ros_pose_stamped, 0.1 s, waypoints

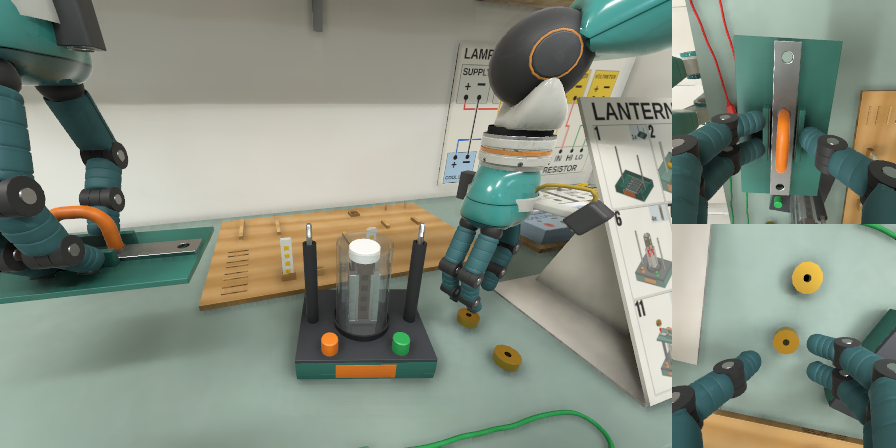R 404 -262 877, 0 0 -100, -31 95 0, 34, tips 0 -26 145, 12 25 147, -12 25 146. L 387 87 1002, 0 0 -100, 100 -8 0, 24, tips 0 20 144, 12 -21 146, -12 -21 146. Base. Head -16 24. Camera 197 -25 1078, 88 -25 -41, -27 -96 0
right_pose: {position: {x: 0.4038, y: -0.2623, z: 0.8774}, orientation: {x: -0.158, y: 0.987, z: -0.001, w: 0.001}}
right_gripper: {position: 0.0337}
right_thumb: {thumb_x: 0.0000, thumb_y: -0.0260, thumb_z: 0.1454}
right_index: {index_x: 0.0115, index_y: 0.0250, index_z: 0.1466}
right_middle: {middle_x: -0.0115, middle_y: 0.0248, middle_z: 0.1464}
left_pose: {position: {x: 0.3875, y: 0.0868, z: 1.0020}, orientation: {x: 0.735, y: 0.678, z: 0.000, w: 0.003}}
left_gripper: {position: 0.0242}
left_thumb: {thumb_x: 0.0000, thumb_y: 0.0200, thumb_z: 0.1440}
left_index: {index_x: 0.0115, index_y: -0.0213, index_z: 0.1456}
left_middle: {middle_x: -0.0115, middle_y: -0.0213, middle_z: 0.1456}
base: {forward: 0.0000, left: 0.0000, turn_left: 0.000}
head: {pan: -0.278, tilt: 0.419}

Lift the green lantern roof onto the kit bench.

right_pose: {position: {x: 0.4036, y: -0.2623, z: 0.8774}, orientation: {x: -0.166, y: 0.986, z: -0.002, w: 0.000}}
right_thumb: {thumb_x: 0.0000, thumb_y: -0.0253, thumb_z: 0.1453}
right_index: {index_x: 0.0115, index_y: 0.0243, index_z: 0.1462}
right_middle: {middle_x: -0.0115, middle_y: 0.0244, middle_z: 0.1463}
left_pose: {position: {x: 0.3777, y: 0.1430, z: 0.9655}, orientation: {x: 0.726, y: 0.688, z: -0.003, w: 0.000}}
left_gripper: {position: 0.0093}
left_thumb: {thumb_x: 0.0000, thumb_y: -0.0002, thumb_z: 0.1352}
left_index: {index_x: 0.0115, index_y: -0.0057, index_z: 0.1404}
left_middle: {middle_x: -0.0115, middle_y: -0.0057, middle_z: 0.1405}
base: {forward: -0.0006, left: 0.0000, turn_left: 0.000}
head: {pan: -0.263, tilt: 0.418}
